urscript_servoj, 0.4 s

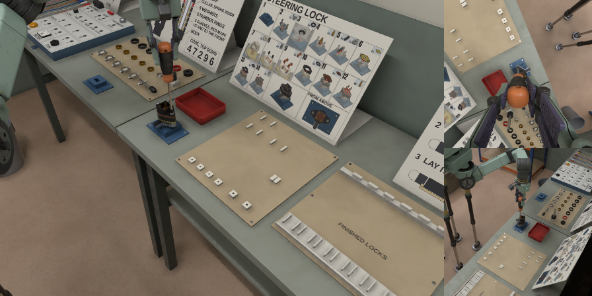R joints -48 111 65 99 63 109 62, 661 -50 248, 0 0 -100, -84 54 0, 31. Torso joints 600. Base. Camera 154 -678 682, 55 49 -68, 66 -75 0
servoj([-0.8432, 1.9413, 1.1285, 1.7310, 1.1050, 1.9109, 1.0896])
rq_move(189)
set_torso([0.600])
set_base([0.000, 0.000, 0.0000])

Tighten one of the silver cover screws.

servoj([-0.8383, 1.9338, 1.1243, 1.7314, 1.1142, 1.9205, 2.0434])
rq_move(208)
